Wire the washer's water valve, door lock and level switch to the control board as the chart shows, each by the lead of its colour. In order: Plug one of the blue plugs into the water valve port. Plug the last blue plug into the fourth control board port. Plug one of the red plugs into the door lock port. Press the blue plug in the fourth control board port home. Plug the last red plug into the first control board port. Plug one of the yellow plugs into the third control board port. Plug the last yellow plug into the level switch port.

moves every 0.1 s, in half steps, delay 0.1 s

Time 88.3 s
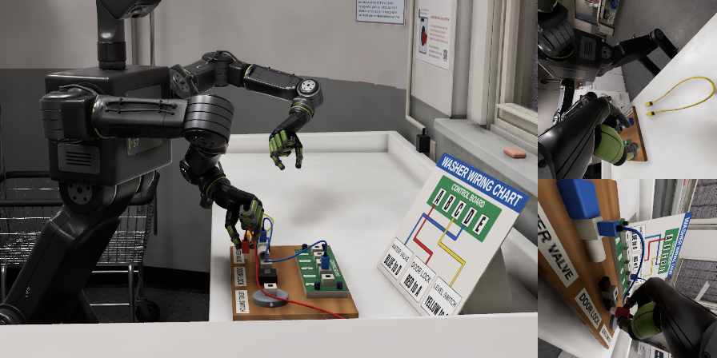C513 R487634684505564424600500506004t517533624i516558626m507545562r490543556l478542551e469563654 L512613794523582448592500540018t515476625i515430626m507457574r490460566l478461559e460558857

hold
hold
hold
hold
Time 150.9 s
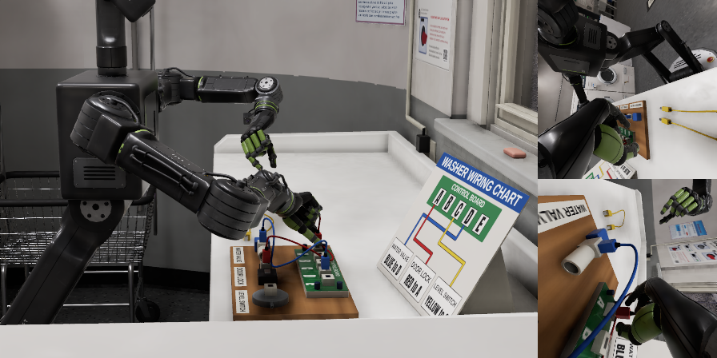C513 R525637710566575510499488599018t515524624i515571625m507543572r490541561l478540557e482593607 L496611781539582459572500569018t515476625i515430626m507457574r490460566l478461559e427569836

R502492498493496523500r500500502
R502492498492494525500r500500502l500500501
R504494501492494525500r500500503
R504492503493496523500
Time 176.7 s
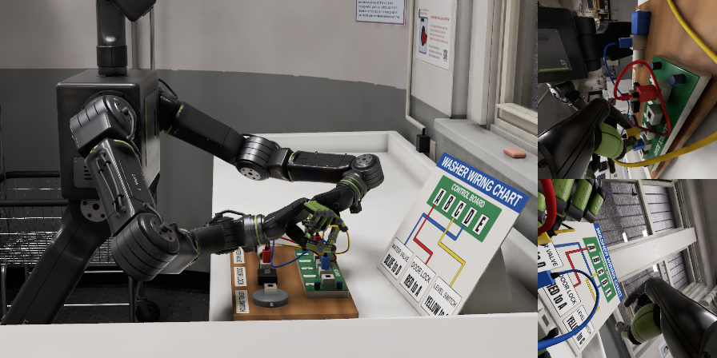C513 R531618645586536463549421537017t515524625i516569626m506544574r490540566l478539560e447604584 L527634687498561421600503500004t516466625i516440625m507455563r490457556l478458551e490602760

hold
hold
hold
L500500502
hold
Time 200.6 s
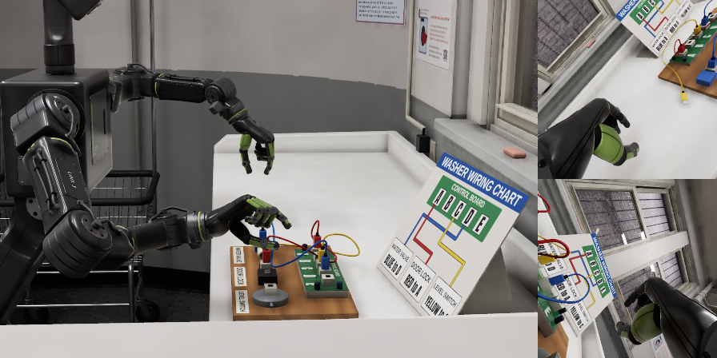C513 R504616646585536463549421537017t515524625i516569626m506544574r490540566l478539560e420604585 L491616791500600500403500525018t515476624i515430625m506457574r490460566l479461560e402566836

R507444535500500502500
R513442548503498510500
R516446557505494519500e560496535
R513450563507492523500
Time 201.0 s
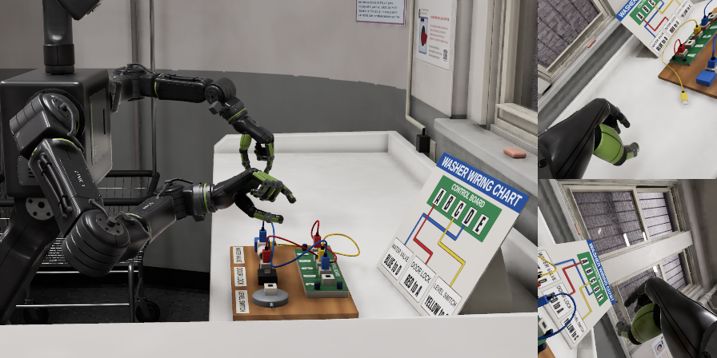C513 R507604655584541464553424536017t515524625i516569626m506544574r490540566l478539560e427605589 L491616791500600500403500524018t515476624i515430625m506457574r490460566l479461560e402566836

R509456566508492525500
R502464569508490527500
R500468571508490527500e566488558
R502476571508490527500
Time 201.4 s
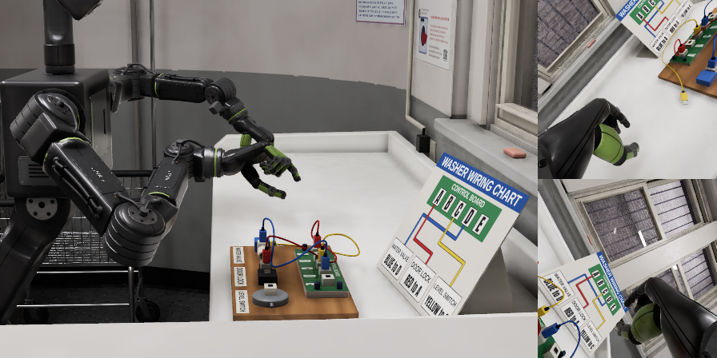C513 R508597670576559472565433536017t515524625i516569626m506544574r490540566l478539560e441604599 L491616791500600500403500525018t515476624i515430625m506457574r490460566l479461560e402566836

R504482571510490530500
R504486571510488530500
R504490573512486530500e545484563
R504494573512486530500
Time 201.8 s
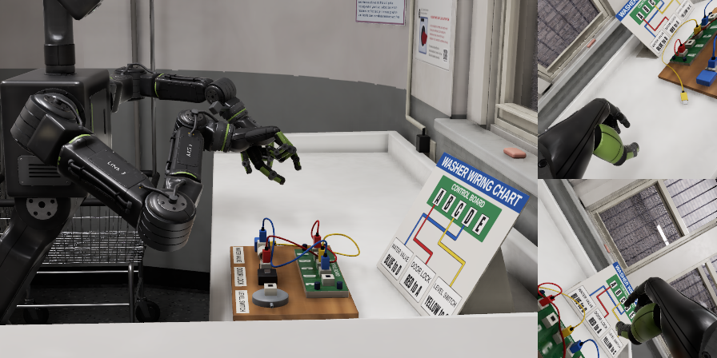C513 R509594687563576482575446538017t515524625i516569626m506544574r490540566l478539560e453601613 L491616791500600500403500524018t515476624i515430625m506457574r490460566l479461560e402566836

R502498573512486532500
R500504571514486532500
R498510566514486530500
R497512564514486528500
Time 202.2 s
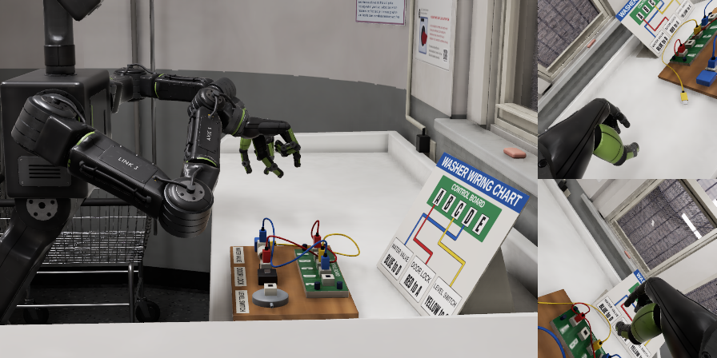C513 R509596705542591497583464543017t515524625i516569626m506544574r490540566l478539560e461599630 L491616791500600500403500525018t515476624i515430625m506457574r490460566l479461560e402566836

R496512566514486530500
R497516564514486530500
R499522563514486528500
R498528558516486529500
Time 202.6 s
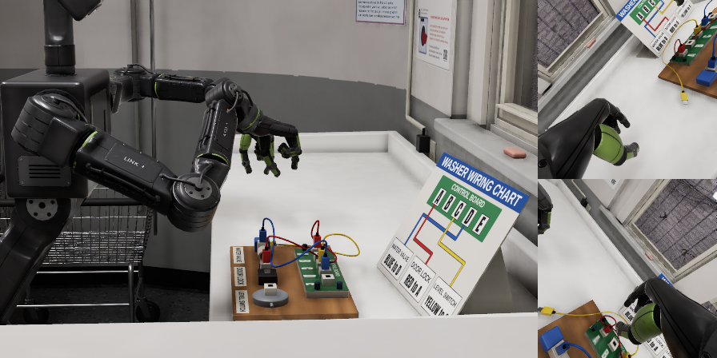C513 R508600718523597508585477548017t515524625i516569626m506544574r490540566l478539560e462599638 L491616791500600500403500525018t515476624i515430625m506457574r490460566l479461560e402566836

R494530554516486529500
R493534551516484529500e494510529
R493536551516484527500
R491544549518486527500
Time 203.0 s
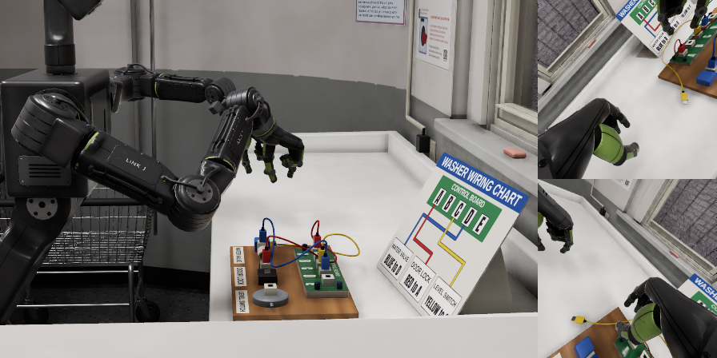C513 R506607731499598520582489556017t515524625i516569626m506544574r490540566l478539560e462602646 L491616791500600500403500524018t515476624i515430625m506457574r490460566l479461560e402566836

R487552545518486527500
R488558541519488525500
R488566539517488523500e488522516
R487572531510492516500e491516507
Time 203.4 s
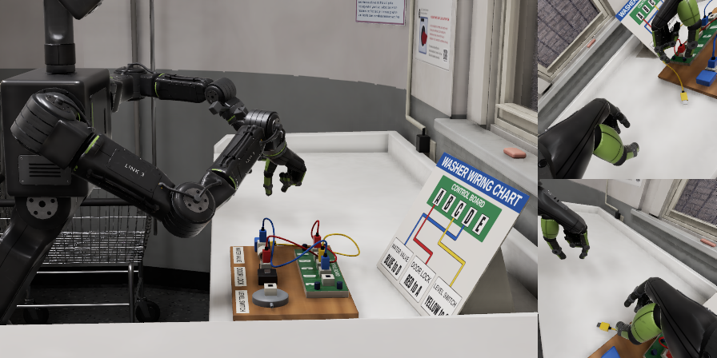C513 R503619742478592531578498563017t515524625i516569626m506544574r490540566l478539560e459607652 L491616791500600500403500525018t515476624i515430625m506457574r490460566l479461560e402566836

R487574522505496507500
R488574514
R489572506
R494554501
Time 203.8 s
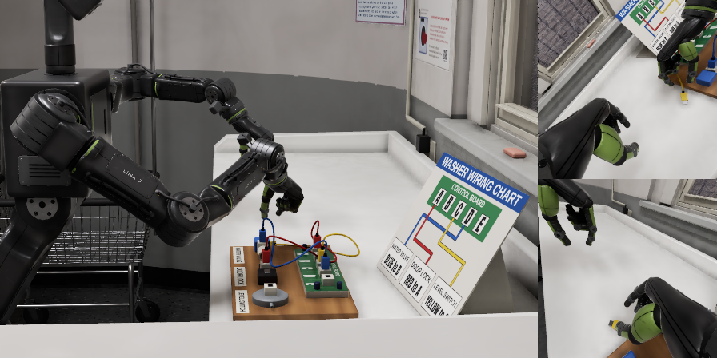C513 R501635747471590533576500565017t515524625i516569626m506544574r490540566l478539560e455612653 L491616791500600500403500525018t515476624i515430625m506457574r490460566l479461560e402566836

R496534499
R498514498
hold
hold
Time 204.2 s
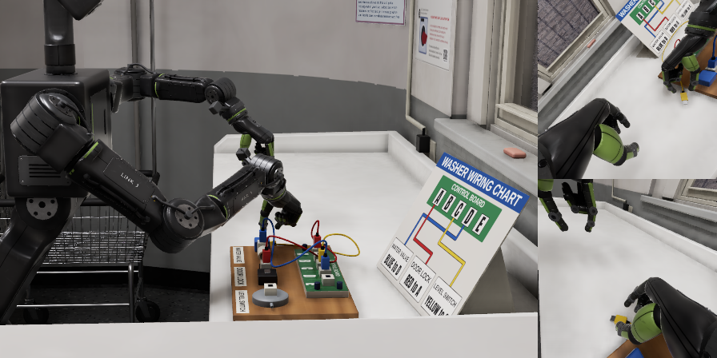C513 R500642747472590533576500565017t515524625i516569626m506544574r490540566l478539560e452615653 L491616791500600500403500524018t515476624i515430625m506457574r490460566l479461560e402566836

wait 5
R498500498
R498506498
R500516498e504496499
R500522498
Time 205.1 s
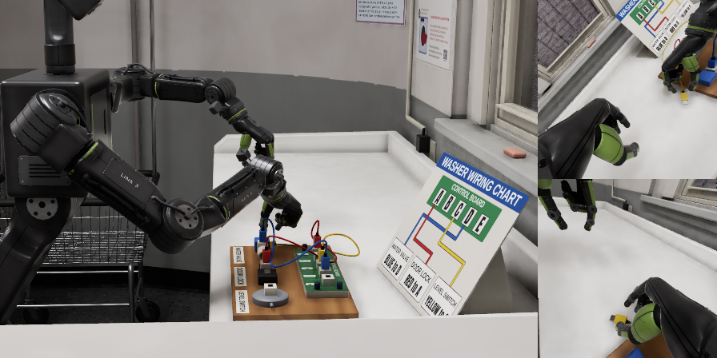C513 R500643747472590533576500565017t515524625i516569626m506544574r490540566l478539560e452616653 L491616791500600500403500525018t515476624i515430625m506457574r490460566l479461560e402566836

R501522496500500500500e505494497
R496524497
R499524496500498500500
R498524498
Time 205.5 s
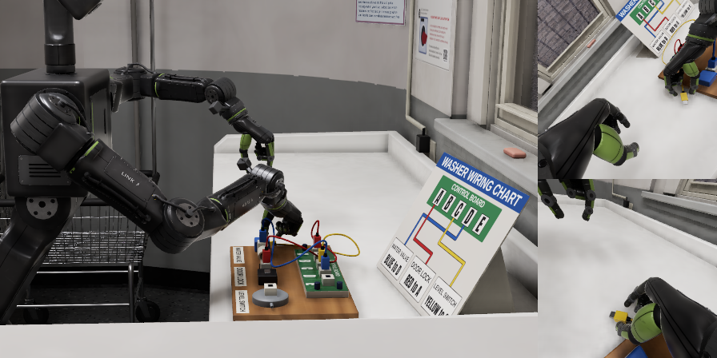C513 R501649747471590533576500565017t515524625i516569626m506544574r490540566l478539560e453615652 L491616791500600500403500525018t515476624i515430625m506457574r490460566l479461560e402566836

R498516498
R496508497
R498502498
hold
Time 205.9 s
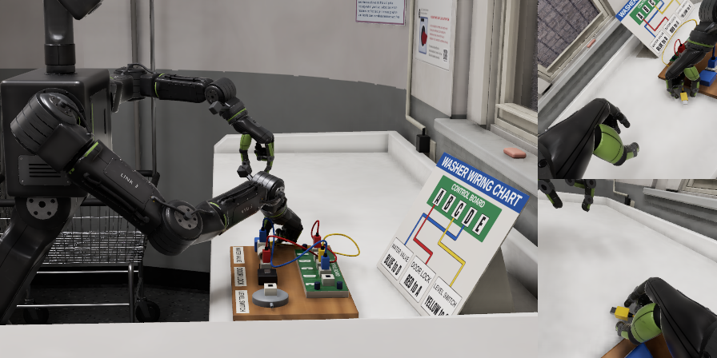C513 R501652747471590533575500566017t515524625i516569626m506544574r490540566l478539560e452616653 L491616791500600500403500525018t515476624i515430625m506457574r490460566l479461560e402566836

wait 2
Rt500505500i500495500
hold
Rt500505500i500494500
Rt500505500i500494500
